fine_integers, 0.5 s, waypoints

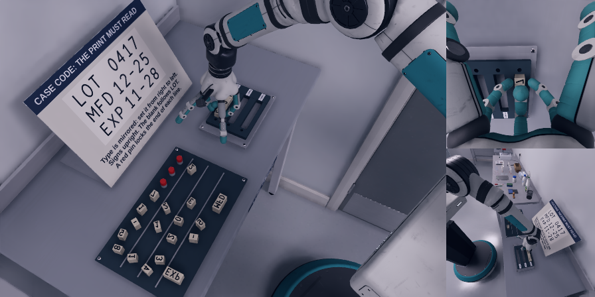R 700 25 36, -2 9 -100, 83 -55 -7, 92, tips 0 -119 127, 112 -36 129, 14 18 147, 13 -17 94, -22 -7 146. Base. Camera 194 454 849, 41 -37 -83, -66 -75 0
69966,2487,3639,-26899,-14414,-355,9222,0,-11859,12690,11175,-3635,12927,1358,1829,14676,1261,-1673,9366,-2170,-689,14634,0,0,0

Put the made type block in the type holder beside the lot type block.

69139,3047,6900,-26013,-15938,-246,9236,0,-11871,12678,11157,-3669,12948,1375,1862,14675,1258,-1680,9420,-2197,-702,14636,-16,-5,0
